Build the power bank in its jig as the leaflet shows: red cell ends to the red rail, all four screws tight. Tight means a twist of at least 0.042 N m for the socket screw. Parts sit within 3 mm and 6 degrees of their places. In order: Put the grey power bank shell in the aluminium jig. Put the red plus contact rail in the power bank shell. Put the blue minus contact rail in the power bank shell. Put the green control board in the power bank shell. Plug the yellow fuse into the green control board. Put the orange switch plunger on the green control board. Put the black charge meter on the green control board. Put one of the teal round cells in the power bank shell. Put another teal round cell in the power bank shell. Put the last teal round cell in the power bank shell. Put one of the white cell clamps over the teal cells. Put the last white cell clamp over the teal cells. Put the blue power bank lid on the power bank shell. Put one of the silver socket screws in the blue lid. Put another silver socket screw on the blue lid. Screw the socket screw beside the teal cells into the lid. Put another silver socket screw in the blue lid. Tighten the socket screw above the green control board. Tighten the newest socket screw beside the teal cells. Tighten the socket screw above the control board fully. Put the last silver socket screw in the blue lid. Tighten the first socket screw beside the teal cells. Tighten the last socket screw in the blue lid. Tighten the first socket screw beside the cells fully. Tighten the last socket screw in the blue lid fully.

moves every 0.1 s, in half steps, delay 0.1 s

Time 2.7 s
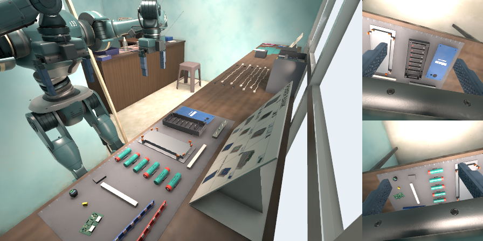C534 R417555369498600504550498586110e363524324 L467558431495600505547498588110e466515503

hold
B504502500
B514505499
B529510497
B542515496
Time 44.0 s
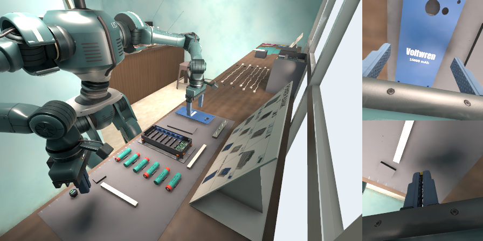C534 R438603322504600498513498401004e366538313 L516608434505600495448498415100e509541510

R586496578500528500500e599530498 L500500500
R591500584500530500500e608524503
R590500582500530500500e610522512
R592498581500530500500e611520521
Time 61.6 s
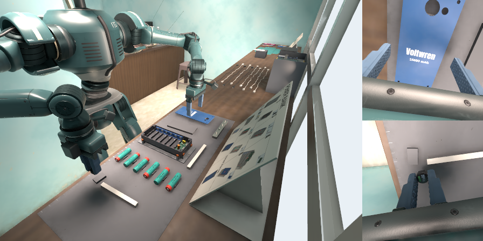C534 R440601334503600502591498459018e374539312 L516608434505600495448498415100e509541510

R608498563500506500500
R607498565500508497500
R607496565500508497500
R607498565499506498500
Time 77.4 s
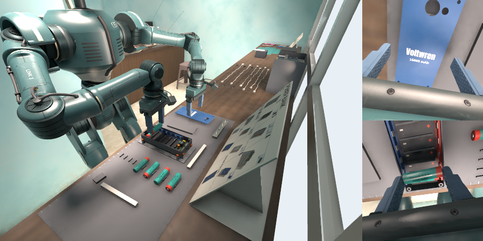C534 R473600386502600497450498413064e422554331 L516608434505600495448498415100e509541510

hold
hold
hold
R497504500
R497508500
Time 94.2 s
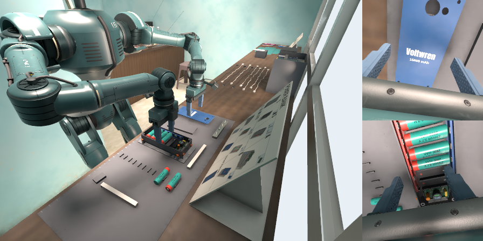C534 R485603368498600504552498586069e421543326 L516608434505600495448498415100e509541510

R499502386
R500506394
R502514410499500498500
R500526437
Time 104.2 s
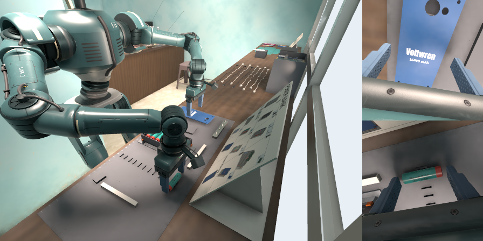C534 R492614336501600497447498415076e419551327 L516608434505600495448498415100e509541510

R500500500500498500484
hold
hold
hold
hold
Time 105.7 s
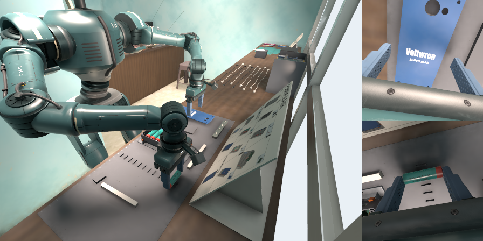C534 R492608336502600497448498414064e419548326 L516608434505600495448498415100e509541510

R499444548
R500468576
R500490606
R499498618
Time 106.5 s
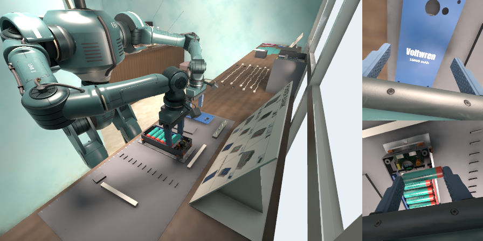C534 R491600372502600496448498414064e428548333 L516608434505600495448498415100e509541510

R501502522
R500500507
hold
hold
R502502499500502500500
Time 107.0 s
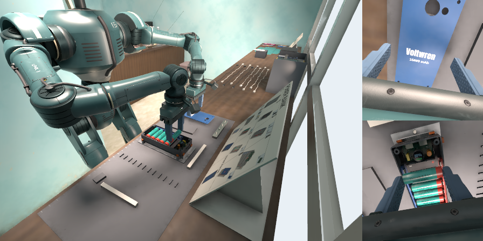C534 R491600375501600497448498414064e429548334 L516608434505600495448498415100e509541510

R503508500
R502520503
R501528502
R500526500
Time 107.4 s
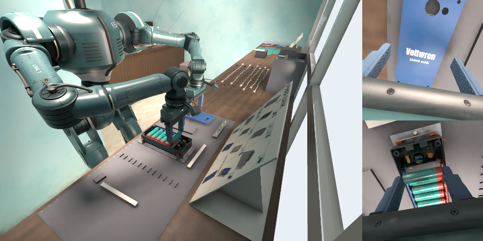C534 R492604376501600497447498415064e429550335 L516608434505600495448498415100e509541510

R500518500
R501510502
R501506502
hold
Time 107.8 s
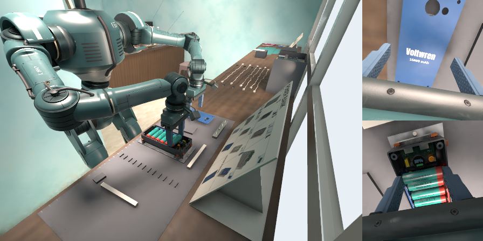C534 R492607376501600497447498415064e429551336 L516608434505600495448498415100e509541510

hold
R500500500
hold
R500500500500500500514
R500500500500500500505
hold
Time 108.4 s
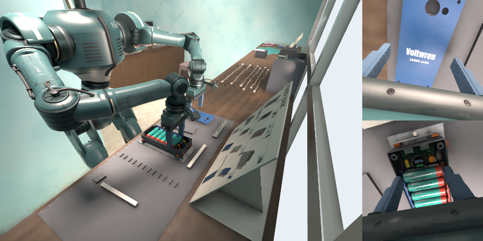C534 R492607376501600497447498415069e429551336 L516608434505600495448498415100e509541510

hold
R500498500
R500488500
R496478495499500498500
R485480481498500497500
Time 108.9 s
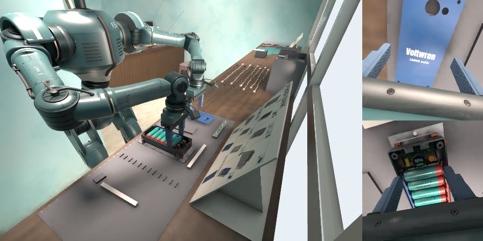C534 R492605375502600496448498415069e429550335 L516608434505600495448498415100e509541510

R471492462497498492500
R450498435494498489500
R433500412492498486475
R425502398490498483500
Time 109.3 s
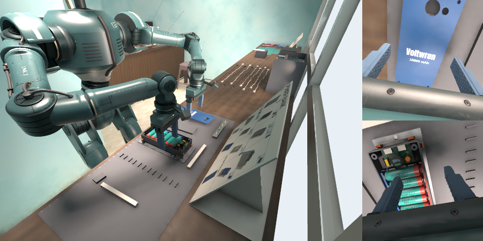C534 R483603363510599492448498414063e415549324 L516608434505600495448498415100e509541510

R423504395491496482500
R421512392490496483500
R419520390490496483500
R421524396490498483500
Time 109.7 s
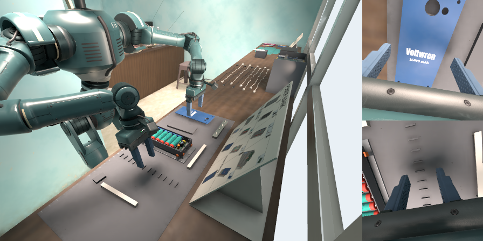C534 R466606340523596485451499413044e387547314 L516608434505600495448498415100e509541510

R429520410491498484500
R448516434492498489500
R469512459495498494500
R485506481
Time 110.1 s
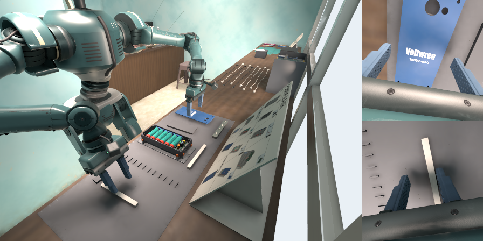C534 R455610326532593481452498412044e368544313 L516608434505600495448498415100e509541510

R495502494
hold
hold
R500516497500502500484
R500528493
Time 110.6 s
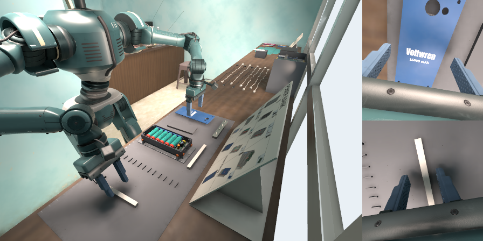C534 R454610325532593481452498412044e367544313 L516608434505600495448498415100e509541510

R499528496
R500518497
R500512500
R500508500
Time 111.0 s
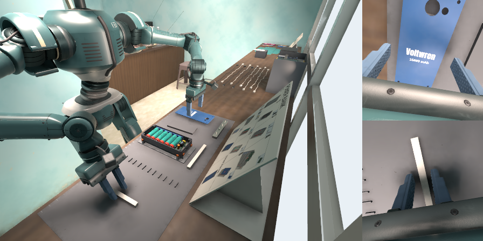C534 R454615324532593480451498413028e367545314 L516608434505600495448498415100e509541510

hold
hold
R500500500500500500481
hold
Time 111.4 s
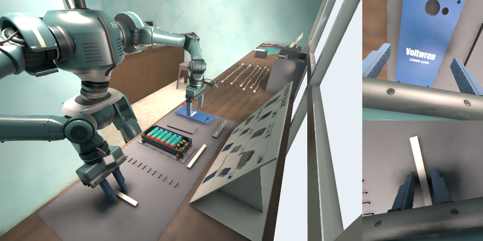C534 R454616324532593481451498413027e368546314 L516608434505600495448498415100e509541510

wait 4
R500500500500500500497
R500500500500500500497
R500500500500500500497
R500500500500500500497
R500500500500500500497
R500500500500500500497
R500500500500500500497
R500500500500500500497
R500500500500500500497
R500500500500500500497
R500496500500500500497
R500482500500500500497
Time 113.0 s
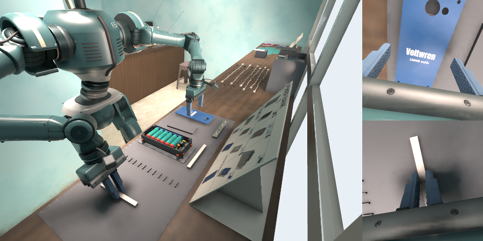C534 R454616324531593481451498413011e367545314 L516608434505600495448498415100e509541510

R502466499500500500497e498484497
R504444509500500500497e502480496
R511434524500500500497e511480494
R524448555500502500497
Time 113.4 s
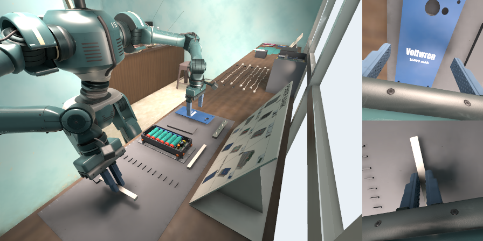C534 R455605326532593480451498413011e368542313 L516608434505600495448498415100e509541510

R537472585500502500497
R549488608500502500497
R555498616500504500497
R559500621500504500497
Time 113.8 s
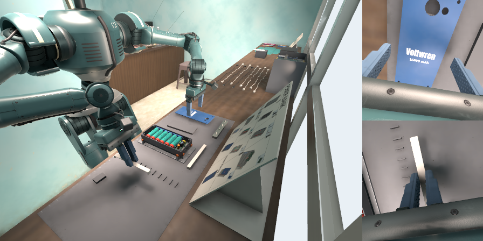C534 R465602346531593480449498414011e386547314 L516608434505600495448498415100e509541510

R558502622500502500497e626528537
R555502616500502500497
R550502605500502500504
R539502578500502500500
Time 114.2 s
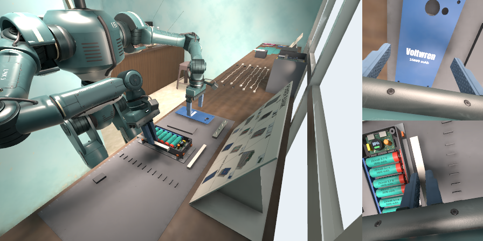C534 R476602371531593479448498415011e411553323 L516608434505600495448498415100e509541510

R525502549
R510502523
hold
R500500500
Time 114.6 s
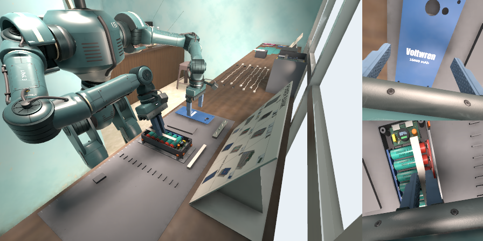C534 R480602377531593479447498415011e417554328 L516608434505600495448498415100e509541510

hold
R500500500
R500508500500502500500
R498518501
R500524503
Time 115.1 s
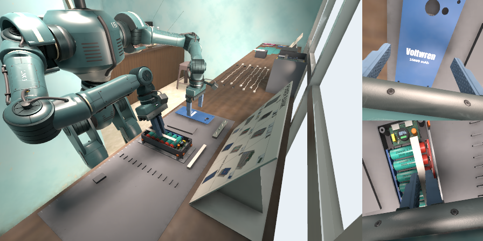C534 R480604377531593479447498415011e417555328 L516608434505600495448498415100e509541510

R500522503
R500516500
R500510500
hold
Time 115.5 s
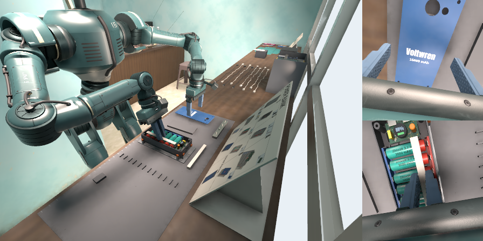C534 R480608378531593479447498415011e417557328 L516608434505600495448498415100e509541510

R498502501
hold
hold
hold
R500504500
hold
hold
R500500500
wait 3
R500498500500500500515
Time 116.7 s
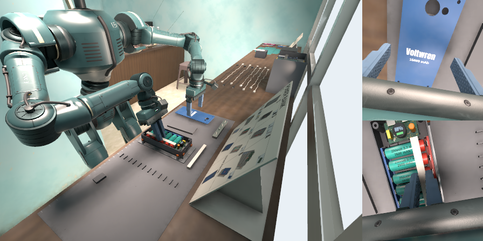C534 R479608378531593479447498415011e416557328 L516608434505600495448498415100e509541510

R500498500500500500505
hold
R500492500
R500480500
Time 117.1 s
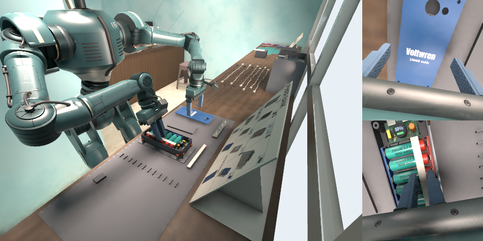C534 R479607378531593479447498415016e417557328 L516608434505600495448498415100e509541510

R506476498500492500500
R515482496501482504528
R530492490502464509500
R545498486501446512500
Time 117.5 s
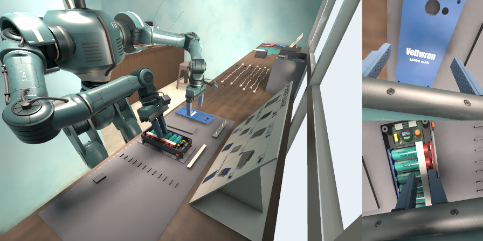C534 R482603377530594483459497409029e417553327 L516608434505600495448498415100e509541510

R555500483501430512500
R562500483502420509500
R565500480504412505500
R565500480507410502500
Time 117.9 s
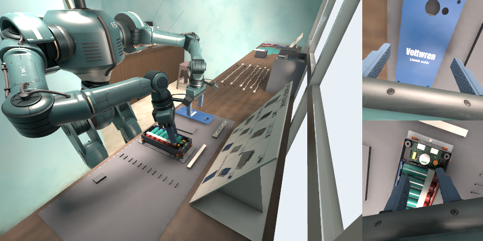C534 R494603372528596501513497401044e420549328 L516608434505600495448498415100e509541510

R566502478506408498500
R565504476507410492500
R559504478507420490500
R550504483507434490500
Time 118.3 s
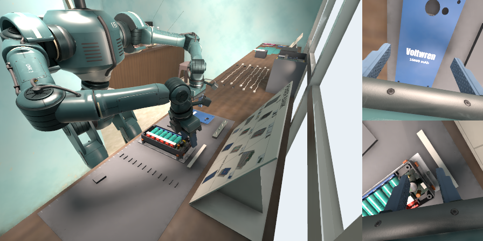C534 R507604367523595523568501427044e427548332 L516608434505600495448498415100e509541510

R536502488504452492500
R522502493502468493500
R510502497501484494500
hold
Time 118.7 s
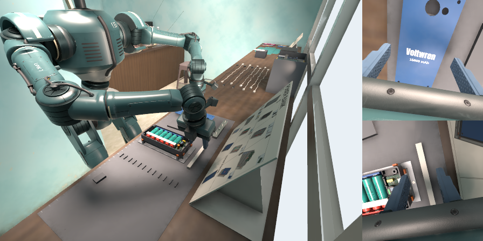C534 R513605365521593531585499447044e431548336 L516608434505600495448498415100e509541510

hold
hold
R499506496500500500484
R497514492
R498524494
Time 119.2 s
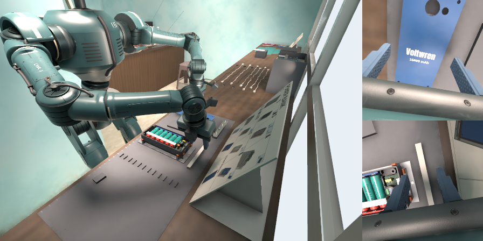C534 R513606364521593531585498447039e430549336 L516608434505600495448498415100e509541510

R500530497
R501532502
R501532502
R500526500
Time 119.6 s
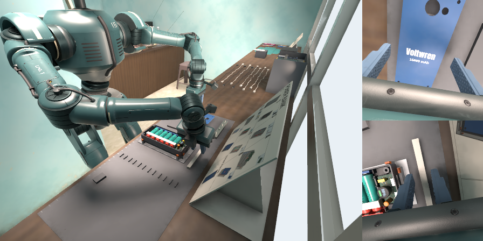C534 R513612364521593531585498447028e430552337 L516608434505600495448498415100e509541510

R502518499
R500512500
R498508501
hold
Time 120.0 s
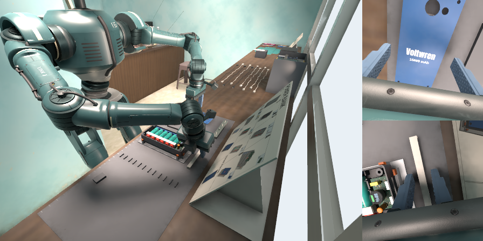C534 R513615364521593531585498447028e430553338 L516608434505600495448498415100e509541510

hold
R500500500500498500480
hold
hold
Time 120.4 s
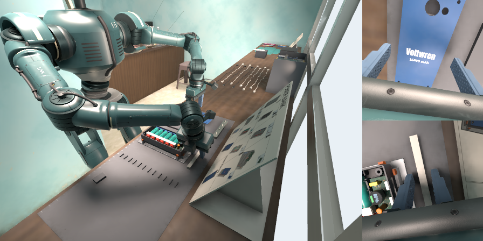C534 R513616364521593531585498448022e430553338 L516608434505600495448498415100e509541510

hold
hold
hold
R500500500500502500497
R500500500500502500497
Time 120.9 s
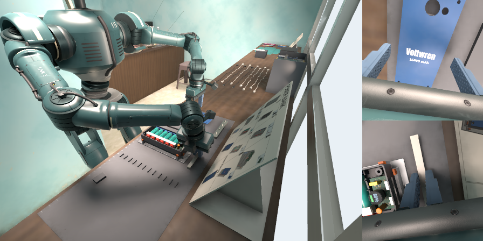C534 R513616364521593531585498447011e430553338 L516608434505600495448498415100e509541510

R500500500500500500497
R500500500500498500504
hold
hold
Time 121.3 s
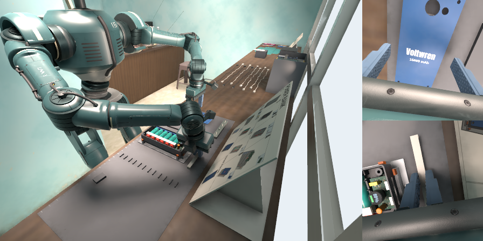C534 R513616364521593531585498448011e430553338 L516608434505600495448498415100e509541510

hold
R500486500
R500470500
R500448500
R498438501
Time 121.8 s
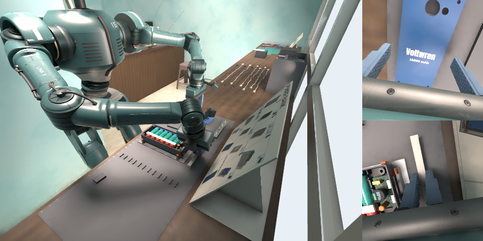C534 R513612364521593531585498448011e430551337 L516608434505600495448498415100e509541510

R494444505498492501500
R487466510496480501500
R475486519491462502500
R462496526488446501500
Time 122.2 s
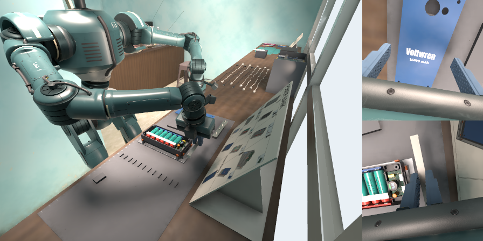C534 R511602365518593531590497456011e430546335 L516608434505600495448498415100e509541510

R451498535490428503500
R442500539491416504500
R437502543494410505500
R439502542498412504500
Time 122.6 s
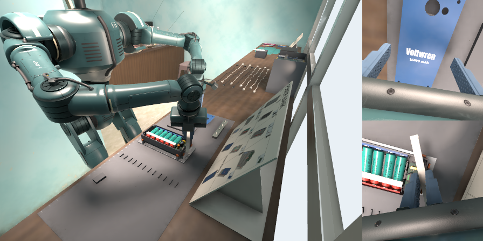C534 R501602372500596528600497508011e431545336 L516608434505600495448498415100e509541510

R436502541503410508500
R437502540506412508500
R445500537509422508500
R455498529509438508500
